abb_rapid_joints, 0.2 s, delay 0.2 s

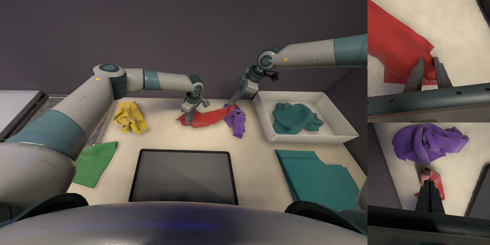R joints 107 44 -126 101 -74 52 -33, 621 -239 164, 5 25 -97, -98 18 0, 2. L joints 78 8 -103 79 86 -79 -51, 585 -18 26, -11 7 -99, -82 55 13, 26. Torso joints 768. Base. Camera 129 0 681, 56 2 -83, 3 -100 0
T_ROB_R: MoveAbsJ [106.6,44.5,-125.7,101.1,-73.5,51.6,-33.3], vmax, fine, tool0;
T_ROB_R: g_MoveTo 2.4;
T_ROB_L: MoveAbsJ [78.0,7.6,-103.3,78.6,85.7,-78.9,-51.1], vmax, fine, tool0;
T_ROB_L: g_MoveTo 26.3;
Set_torso [768.0];
Set_base [0.0,0.0,0.0];

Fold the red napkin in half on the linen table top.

T_ROB_R: g_MoveTo 5.6;
T_ROB_L: MoveAbsJ [77.9,6.6,-103.2,76.7,85.5,-78.9,-51.9], vmax, fine, tool0;
T_ROB_L: g_MoveTo 12.3;
Set_base [-0.1,0.0,0.0];
